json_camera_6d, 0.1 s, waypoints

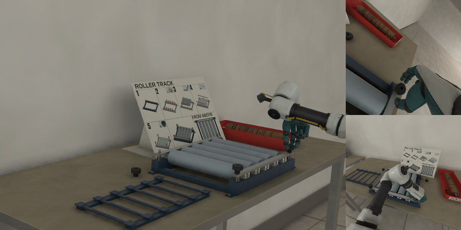R 416 107 1848, -4 98 19, 59 -13 80, 47, tips 15 15 124, 24 78 125, 6 78 125, -10 40 66, -21 39 59. Base. Camera 532, 5 -98 -19
{"arm": {"position": [0.416, 0.107, 1.848], "rotation": [-0.805, -0.149, 0.575, 0.592, -0.129, 0.796], "gripper": 0.047, "thumb": [0.015, 0.015, 0.124], "index": [0.024, 0.078, 0.125], "middle": [0.006, 0.078, 0.125], "ring": [-0.010, 0.040, 0.066], "little": [-0.021, 0.039, 0.059]}, "base": [0.000, 0.000, 0.000]}

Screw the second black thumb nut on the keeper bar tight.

{"arm": {"position": [0.416, 0.108, 1.848], "rotation": [-0.999, -0.052, -0.009, 0.002, -0.195, 0.981], "gripper": 0.048, "thumb": [0.015, 0.015, 0.124], "index": [0.024, 0.078, 0.125], "middle": [0.008, 0.079, 0.125], "ring": [-0.010, 0.040, 0.066], "little": [-0.021, 0.039, 0.060]}, "base": [0.000, 0.000, 0.000]}
